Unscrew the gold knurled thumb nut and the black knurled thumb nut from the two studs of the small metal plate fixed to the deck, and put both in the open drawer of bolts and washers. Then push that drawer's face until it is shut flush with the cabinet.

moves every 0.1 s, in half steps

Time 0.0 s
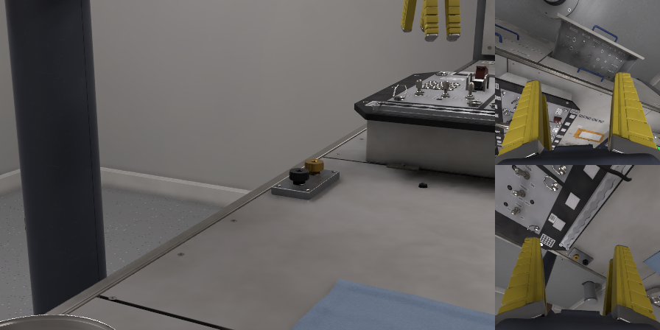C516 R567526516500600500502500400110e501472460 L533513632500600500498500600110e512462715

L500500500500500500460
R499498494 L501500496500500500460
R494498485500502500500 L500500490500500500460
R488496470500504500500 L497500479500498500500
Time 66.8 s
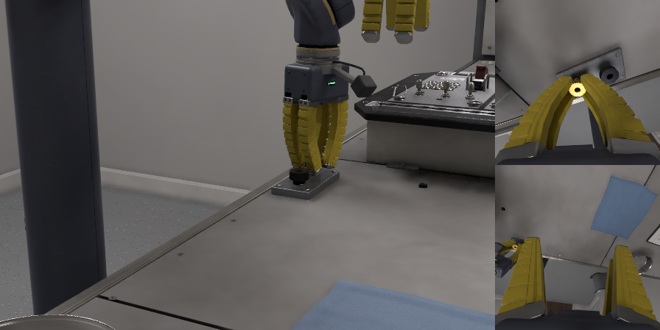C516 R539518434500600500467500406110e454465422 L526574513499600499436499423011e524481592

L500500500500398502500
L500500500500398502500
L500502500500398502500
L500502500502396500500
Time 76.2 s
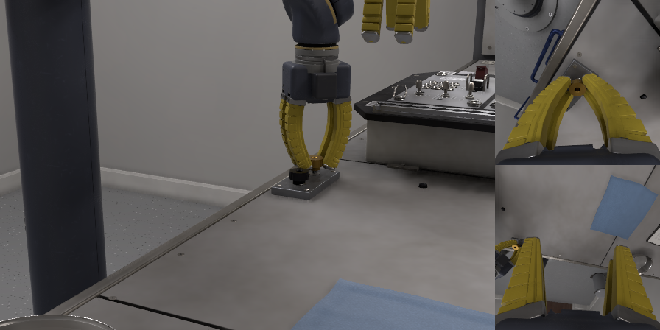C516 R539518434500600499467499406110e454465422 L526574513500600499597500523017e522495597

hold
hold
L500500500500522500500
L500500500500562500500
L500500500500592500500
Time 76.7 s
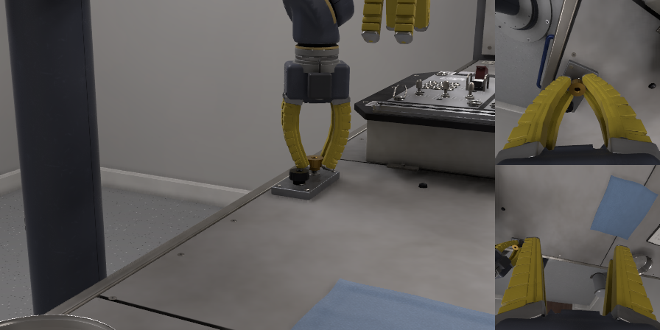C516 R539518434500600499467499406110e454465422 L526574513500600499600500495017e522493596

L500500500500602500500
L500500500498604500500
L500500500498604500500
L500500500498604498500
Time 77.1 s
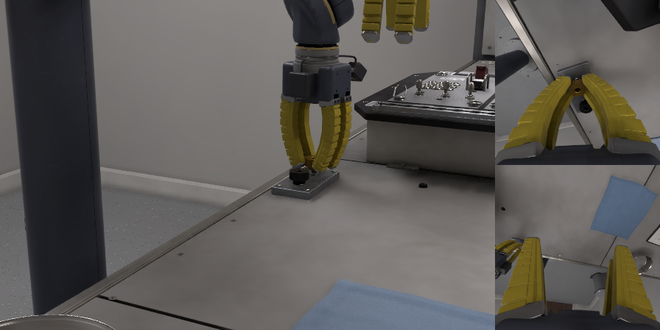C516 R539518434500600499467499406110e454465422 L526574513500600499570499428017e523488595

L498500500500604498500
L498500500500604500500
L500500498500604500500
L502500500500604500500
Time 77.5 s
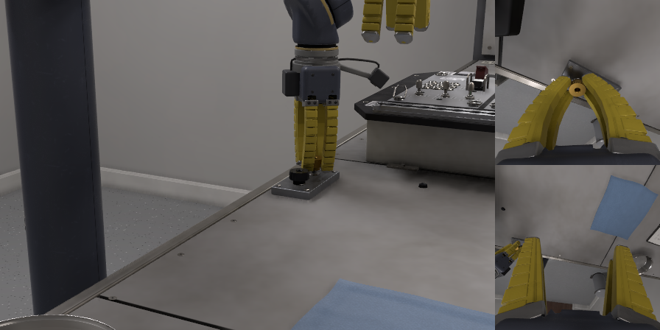C516 R539518434500600499467499406110e454465422 L526574512500600499502499400017e524483594

L500498500500604500500
L500500500498604500500
L500500500498604500500
L500500500500604500500
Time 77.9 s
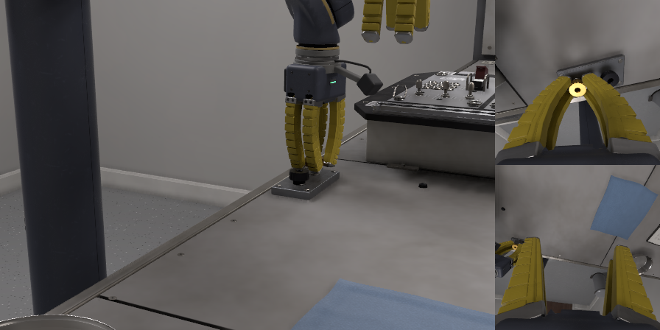C516 R539518434500600499467499406110e454465422 L526574513499600499434498425017e524479592

L500500500500604500500
L500500500500602500500
L502500500500574500500
L500500500500534500500
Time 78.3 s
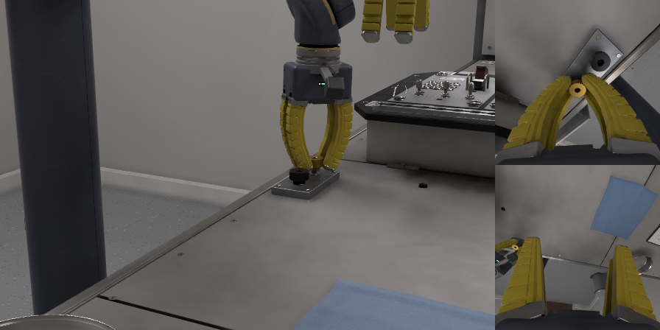C516 R539518434500600499467499406110e454465422 L526574512499600499403499476017e524476590

L500500500
hold
hold
L500500500500500500482
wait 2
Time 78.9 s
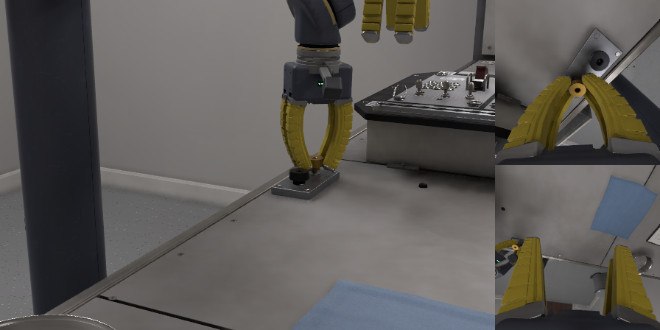C516 R539518434500600499467499406110e454465422 L526574513499600499403498477017e524476590

hold
hold
hold
hold
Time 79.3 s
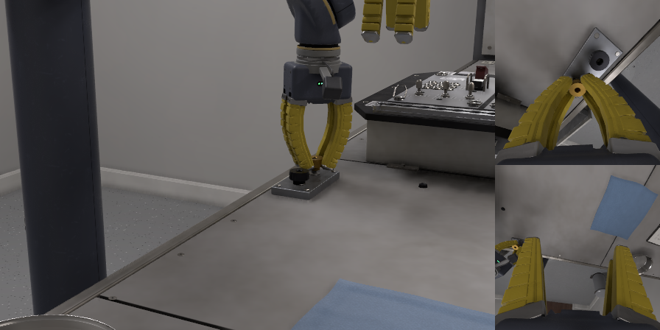C516 R539518434500600499467499406110e454465422 L526574513499600499403498477011e524476590

hold
hold
hold
hold
L500500500500488500500
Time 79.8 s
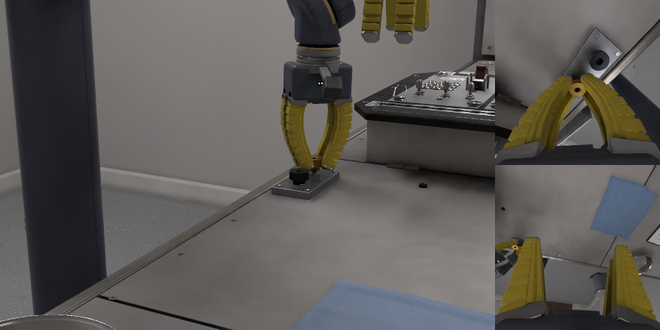C516 R539518434500600499467499406110e454465422 L526574513499600499403499477011e524476590

L500500500500452500500
L500500500500416500500
L500500500500400500500
L500500500500398500500
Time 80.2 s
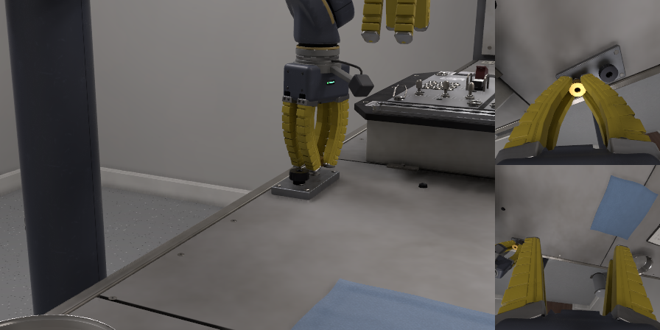C516 R539518434500600500467500406110e454465422 L526574513499600499432499427011e524478591

L500500500500396502500
L500500500500396502500
L500502500500398500500
L500502500502398500500
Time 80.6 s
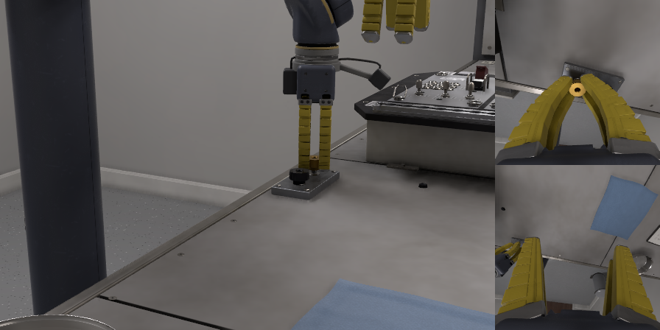C516 R539518434500600500467500406110e454465422 L526574513500600498499498400011e524481593

L500500500500398502500
L500500500500396502500
L500500500500396500500
L500500500502398500500
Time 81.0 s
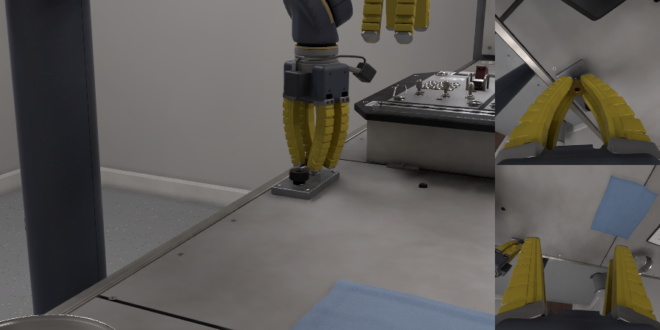C516 R539518434500600500467500406110e454465422 L526574513501600499567499426011e524485594

L500500500500398502500
L500500500500396502500
L500500500500396502500
L500500500502398502500
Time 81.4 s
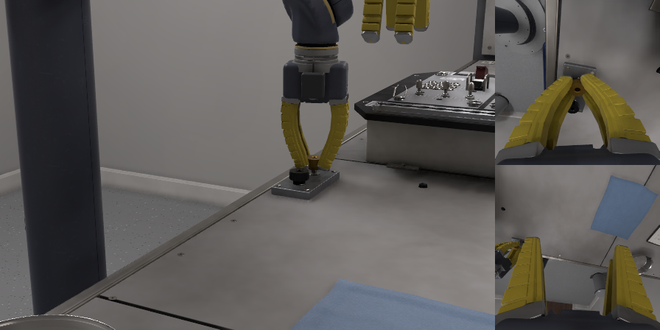C516 R539518434500600500467500406110e454465422 L526574513500600499600500490011e523490596

L500500500500410500500
L500500500500446500500
hold
hold
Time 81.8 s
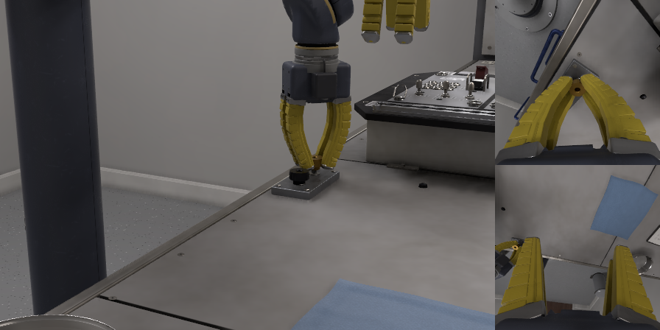C516 R539518434500600500467499406110e454465422 L526574513500600499597500523011e522493596

L500498500500500500500
hold
L498496500
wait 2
L500500500500500500514
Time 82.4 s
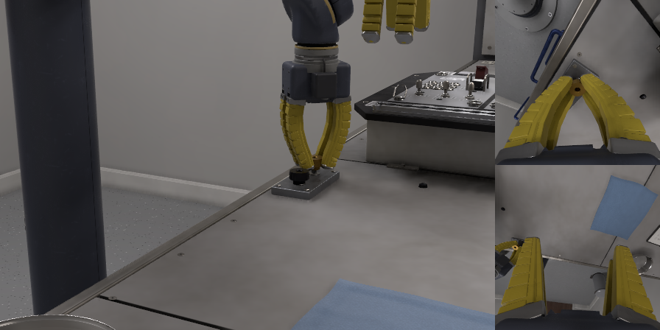C516 R539518434500600500467499406110e454465422 L526574513500600500597500523011e522493596

L500500500500500500508
hold
hold
hold
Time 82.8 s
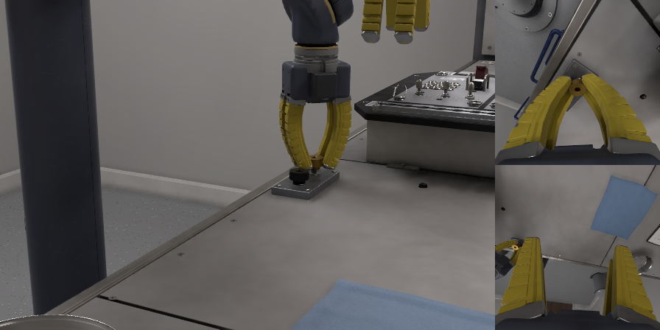C516 R539518434500600499467499406110e454465422 L526574513500600500597500523018e522493596

hold
hold
L500500500500510500500
L500500500500546500500
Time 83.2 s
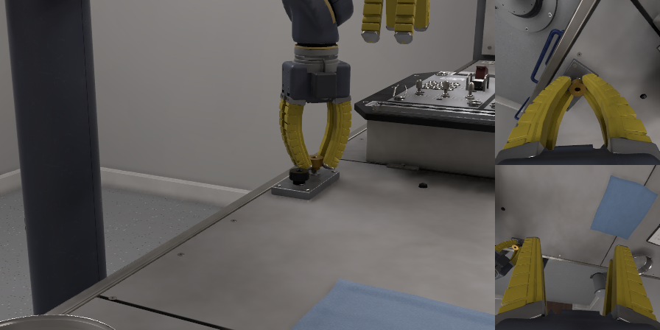C516 R539518434500600499467499406110e454465422 L526574513500600500598500521017e522493596

L500500500500582500500
L500500500498600500500
L500500500498604500500
L500500500500604498500
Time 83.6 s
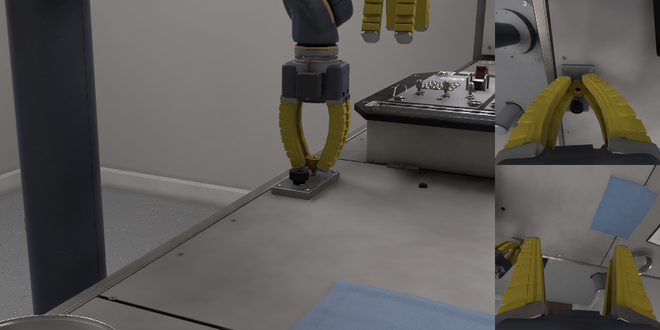C516 R539518434500600499467499406110e454465422 L526574513500600498590499457017e523488596

L498500500500604498500
L498500500500604500500
L500500500500604500500
L500500498500604500500
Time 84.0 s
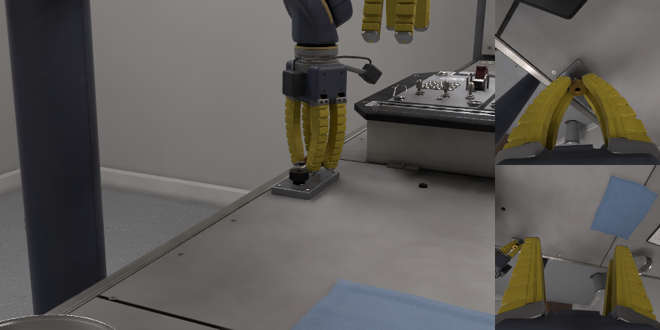C516 R539518434500600499467499406110e454465422 L526574513500600499537499407017e524484594

L502500500498604500500
L502500500498604500500
L500500500500604500500
L500500500500604500500
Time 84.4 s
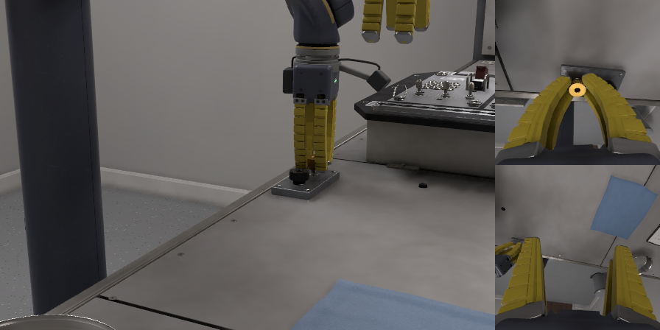C516 R539518434500600499467499406110e454465422 L526574513499600498464498407017e524480592

L500500500500604500500
L500500500498604500500
L500500500498604500500
L502500502500588500500
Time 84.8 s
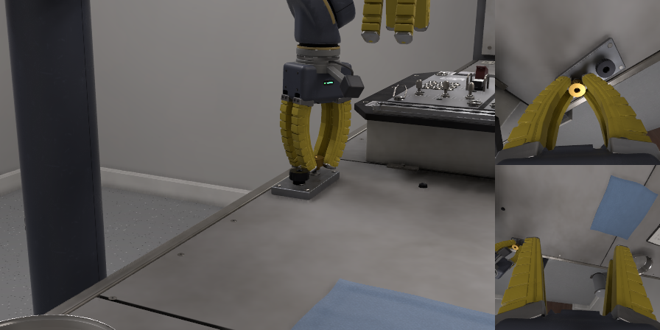C516 R539518434500600499467499406110e454465422 L526574513498600499410498456017e524477591

L500500500500550500500
hold
L500500500500502500500
hold
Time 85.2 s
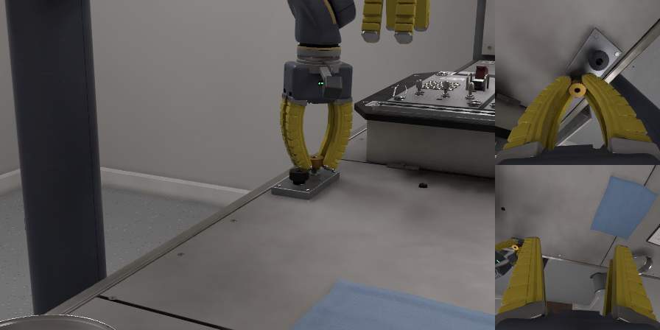C516 R539518434500600499467499406110e454465422 L526574513498600499403498477017e524476590

hold
L500500500500500500482
hold
hold
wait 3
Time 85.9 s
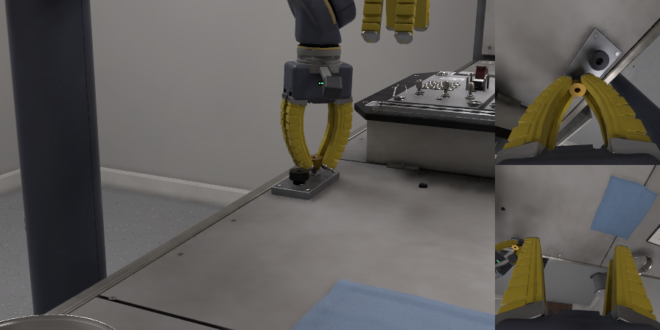C516 R539518434500600499467499406110e454465422 L526574513498600499403498478013e524476590

hold
hold
hold
hold
hold
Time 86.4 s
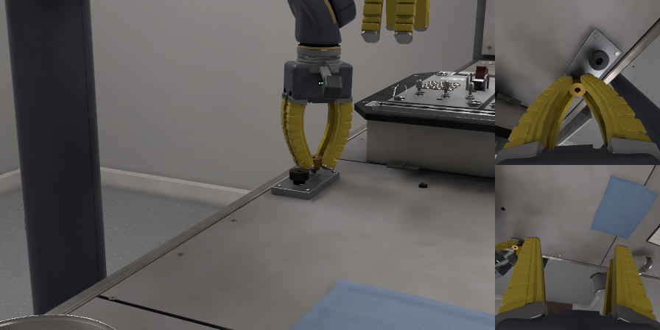C516 R539518434500600499467499406110e454465422 L526574513498600499403498478011e524476590

L500500500500484500500
L500500500500444500500
L500500500500410500500
L500500500500396500500
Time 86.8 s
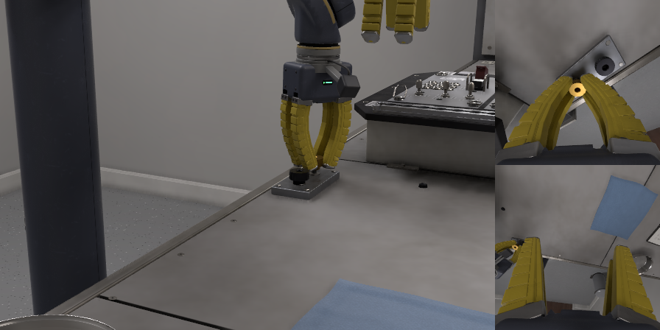C516 R539518434500600500467499406110e454465422 L526574513499600499416498446011e524477591

L500500500500394502500
L500500500500392502500
L500500500502394502500
L500500500502394500500
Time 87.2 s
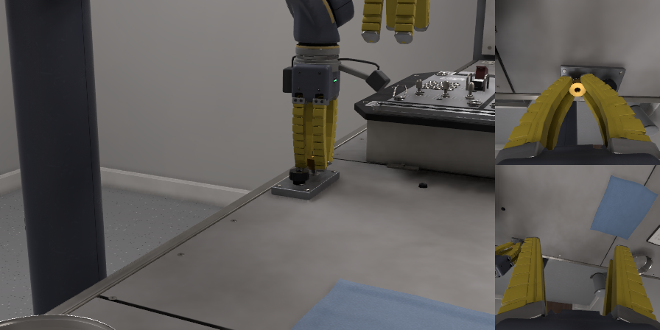C516 R539518434500600500467500406110e454465422 L526574513499600498477498403011e524480593

L500500500502394500500
L500502500500408500500
L500502500500448502500
hold
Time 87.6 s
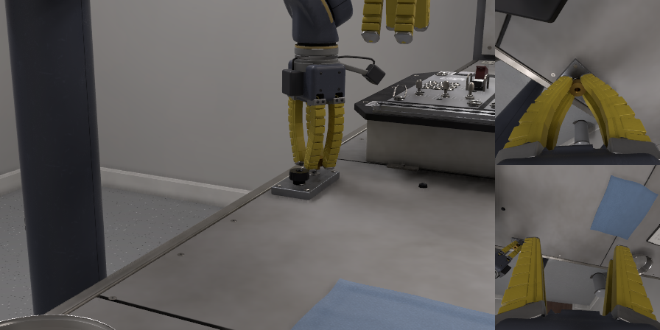C516 R539518434500600500467499406110e454465422 L526574513500600498536498407011e524483594

L500502500500498500500
hold
hold
L500498500
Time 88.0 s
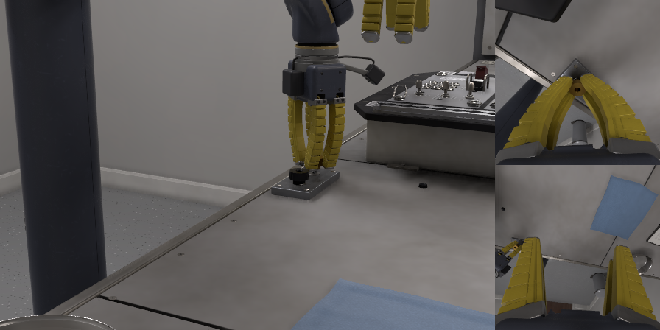C516 R539518434500600499467499406110e454465422 L526574513500600498537498407011e524483594

L500496500
hold
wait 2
L500498500
hold
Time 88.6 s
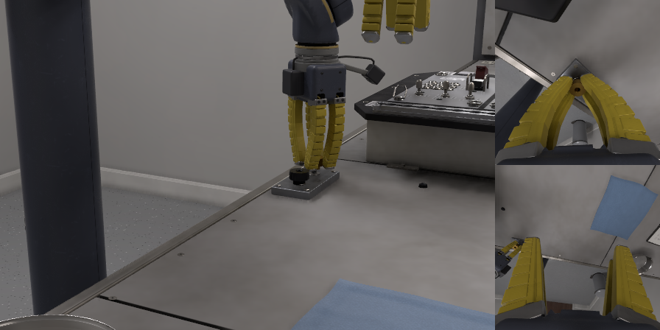C516 R539518434500600500467499406110e454465422 L526574513500600498537498407011e524483594

hold
L500498500500500500514
L500498500500500500508
hold
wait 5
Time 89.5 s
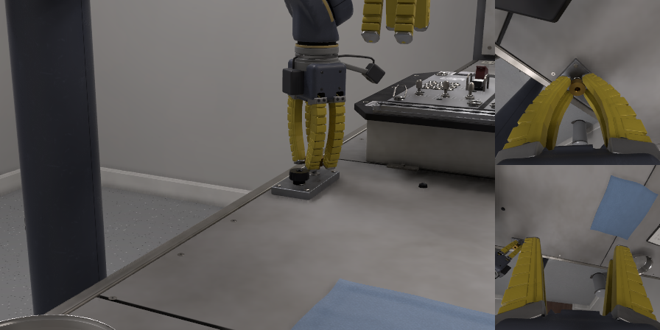C516 R539518434500600499467499406110e454465422 L526573513500600498537498407018e524482594

hold
hold
L500500500500508500503
L500502500500516500500
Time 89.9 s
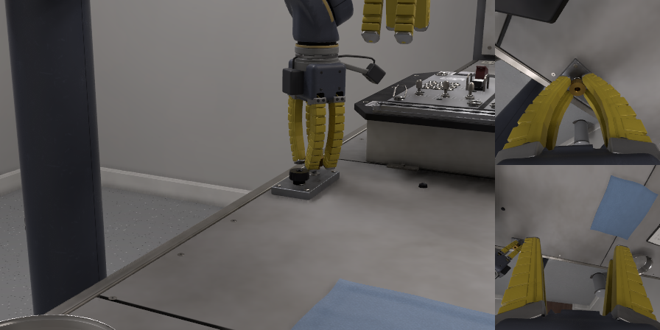C516 R539518434500600499467499406110e454465422 L526573513500600498534498406018e524482594

L498502500500526500500
L498502500500538500500
L500500500500568500500
L502500500500594500500
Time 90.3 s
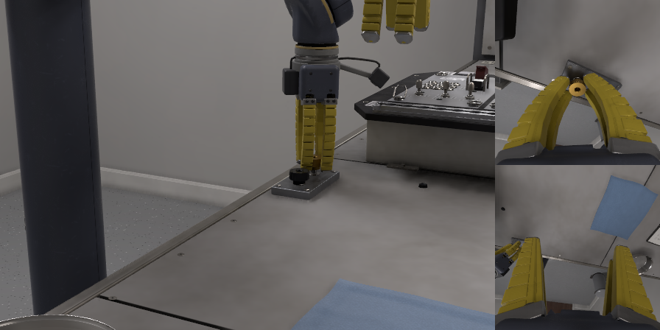C516 R539518434500600499467499406110e454465422 L526574513499600498497498400022e524481593

L502500500500608500500
L500500500500612500500
L500500500500612500500
L500500500500612500500
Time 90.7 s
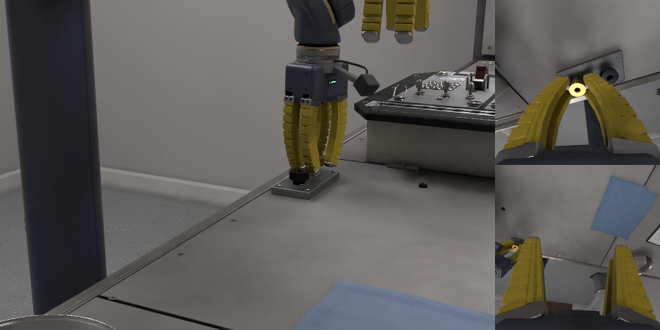C516 R539518434500600499467499406110e454465422 L526574513498600500426499432022e524477591

L500500500500612500500
L500500500500612500500
L500500500500612500500
L500500500500612500500e497494493
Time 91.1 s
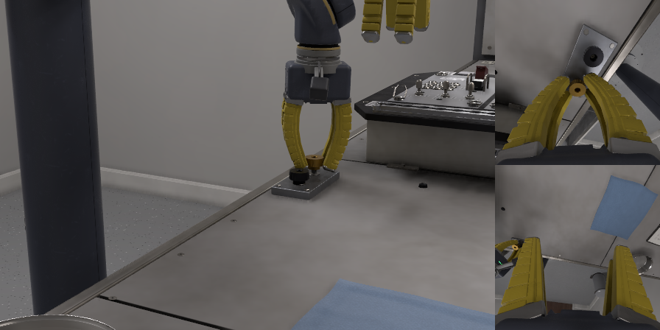C516 R539518434500600499467499406110e454465422 L526574513499600501400499506022e523474589

L500500500500612500500e498506500
L498500502502612500500e498506500
L498500500500612500500e500510502
L498500498500608500500e500506500
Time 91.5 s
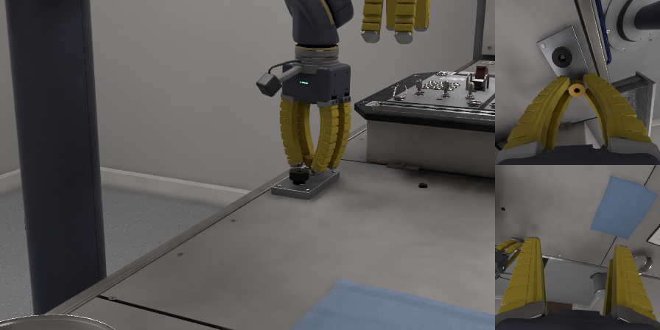C516 R539518434500600500467499406110e454465422 L525574513500600501435499576022e523475588

L500502500500582500500e498502500
L500504500500554500500
L500502500500526500500
hold
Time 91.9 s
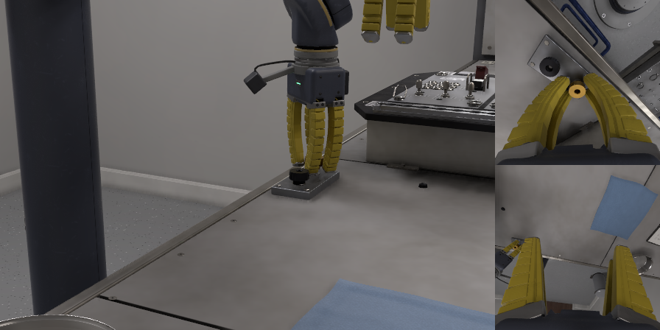C516 R539518434500600499467499406110e454465422 L526574513500600501464499593022e523475588

hold
hold
L500500500500500500478
hold
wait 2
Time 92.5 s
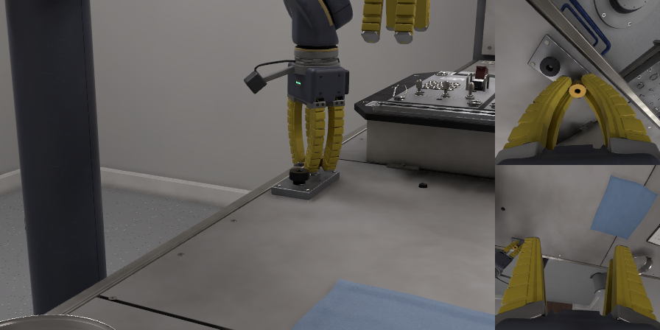C516 R539518434500600500467499406110e454465422 L526574513500600502464499593014e523475588

hold
hold
hold
hold
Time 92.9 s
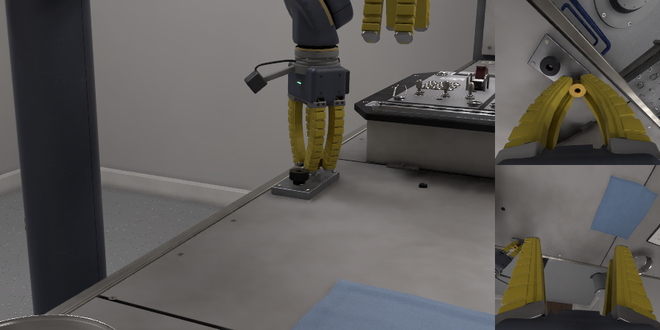C516 R539518434500600499467499406110e454465422 L526574513500600501464499593011e523475588

L500502500
hold
hold
L500500500500490500500
L500500500500474500500
